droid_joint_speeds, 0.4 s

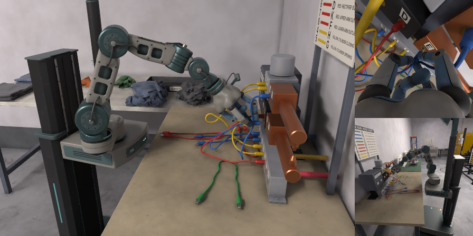R joints 68 -97 13 104 9 20 96, 620 53 173, 66 18 -73, 26 -97 0, 3, tips 0 -12 157, 26 0 158, 0 10 156, 23 0 98. Torso joints 555. Base. Camera 757 -962 601, -34 86 -38, 93 36 -2

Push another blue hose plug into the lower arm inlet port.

[0.07, -0.06, -0.02, 0.10, -0.02, -0.20, 0.00, 1.00, 0.000, 0.000, 0.000, 0.000, 0.000, 0.000, 0.000, 0.000, 0.000, 0.000, 0.000, 0.000, 0.000, 0.000, 0.000, 0.000]
